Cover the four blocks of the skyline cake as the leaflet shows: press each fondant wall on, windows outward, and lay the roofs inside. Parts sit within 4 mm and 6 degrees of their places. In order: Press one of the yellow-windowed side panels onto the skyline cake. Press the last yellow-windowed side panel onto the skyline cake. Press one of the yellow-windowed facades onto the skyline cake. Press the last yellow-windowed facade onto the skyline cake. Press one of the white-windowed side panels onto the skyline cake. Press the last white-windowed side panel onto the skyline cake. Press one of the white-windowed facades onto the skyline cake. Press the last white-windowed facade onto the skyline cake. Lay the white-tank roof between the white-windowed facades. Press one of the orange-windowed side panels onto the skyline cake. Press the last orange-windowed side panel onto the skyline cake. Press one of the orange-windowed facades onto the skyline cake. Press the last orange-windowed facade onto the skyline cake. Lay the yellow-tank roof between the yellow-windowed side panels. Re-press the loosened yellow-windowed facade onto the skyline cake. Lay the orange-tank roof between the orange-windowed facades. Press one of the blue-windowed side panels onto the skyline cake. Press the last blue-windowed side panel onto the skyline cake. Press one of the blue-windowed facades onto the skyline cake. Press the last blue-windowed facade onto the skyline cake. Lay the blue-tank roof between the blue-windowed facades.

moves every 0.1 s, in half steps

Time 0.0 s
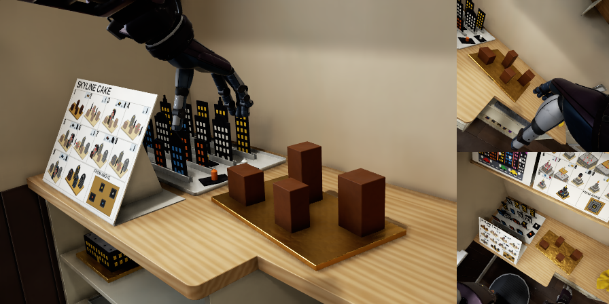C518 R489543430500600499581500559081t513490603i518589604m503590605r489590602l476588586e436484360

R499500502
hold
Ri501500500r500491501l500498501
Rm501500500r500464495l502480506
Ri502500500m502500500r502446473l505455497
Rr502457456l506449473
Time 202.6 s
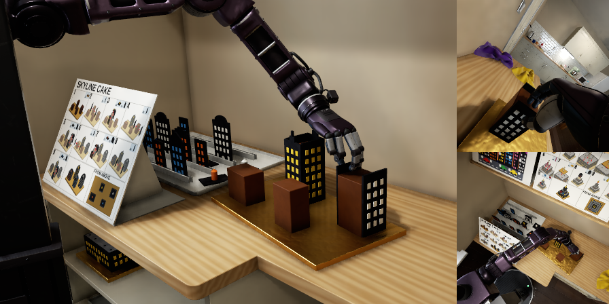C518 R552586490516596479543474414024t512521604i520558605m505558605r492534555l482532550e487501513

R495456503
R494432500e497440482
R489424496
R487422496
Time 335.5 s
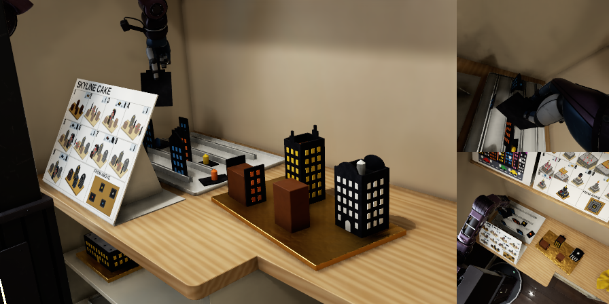C518 R446555608503597477489523597001t513531604i520545606m505545606r491535550l482534545e427458560

R547498477500542497500
R547498477501544498500
R545498476500544500500
R545500476500542500500
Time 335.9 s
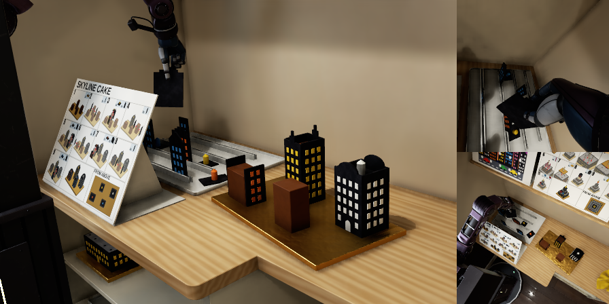C518 R455555603496597477517523596001t513531604i520545606m505545606r491535550l482534545e427457559

R545500476498542499500
R545500476500544497500
R546500474500544497500
R544500474500542500500
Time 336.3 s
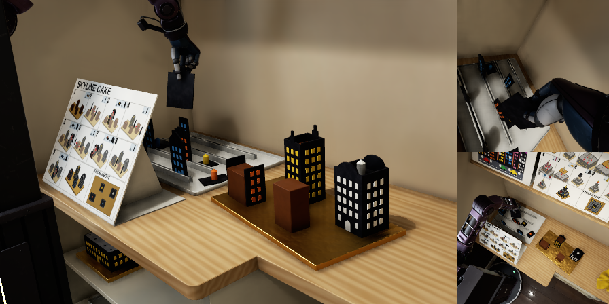C518 R464556599491597479544523587001t513531604i520545606m505545606r491535550l482534545e427458560

R542498476500540500500
R540498479500538500500
R534498482501532498500
R523498486500526500500
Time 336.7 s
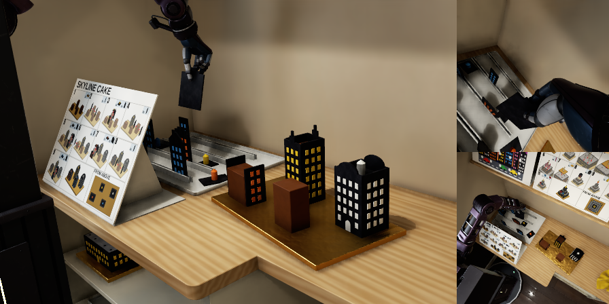C518 R471556596486597482562523575001t513531604i520545606m505545606r491535550l482534545e427459562

R513498491498516499500
hold
hold
hold
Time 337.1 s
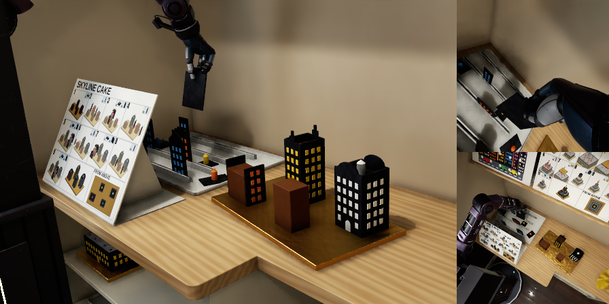C518 R473556595485597482567523571001t513531604i520545606m505545606r491535550l482534545e426459564

hold
hold
B497500496
B488501483
B475502465
